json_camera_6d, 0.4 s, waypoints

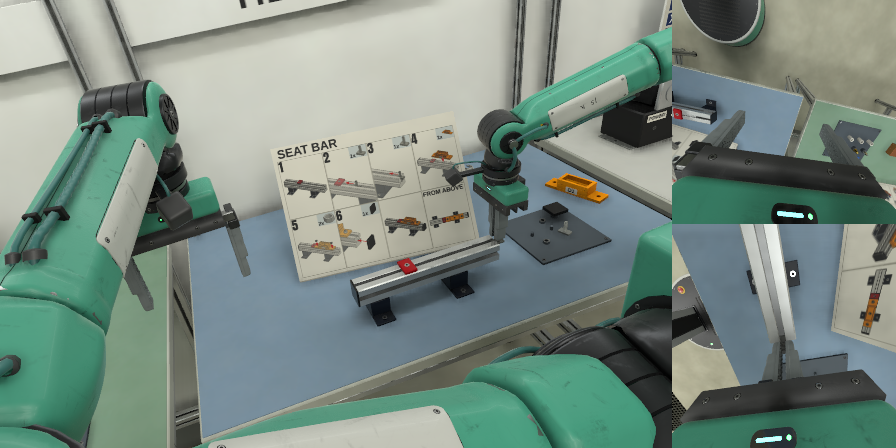R 322 15 936, 14 83 54, -29 -48 82, 6. L -173 71 577, 15 83 54, -92 32 -22, 110. Base. Camera 1520, -15 -83 -54
{"right": {"position": [0.322, 0.015, 0.936], "rotation": [-0.945, 0.275, -0.175, -0.294, -0.484, 0.824], "gripper": 0.006}, "left": {"position": [-0.173, 0.071, 0.577], "rotation": [0.356, 0.458, -0.814, -0.922, 0.316, -0.225], "gripper": 0.110}, "base": [0.000, 0.000, 0.000]}

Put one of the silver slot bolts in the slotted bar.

{"right": {"position": [0.229, 0.044, 0.919], "rotation": [-0.945, 0.276, -0.175, -0.294, -0.484, 0.824], "gripper": 0.000}, "left": {"position": [-0.173, 0.071, 0.577], "rotation": [0.356, 0.459, -0.814, -0.922, 0.316, -0.225], "gripper": 0.110}, "base": [0.000, 0.000, 0.000]}
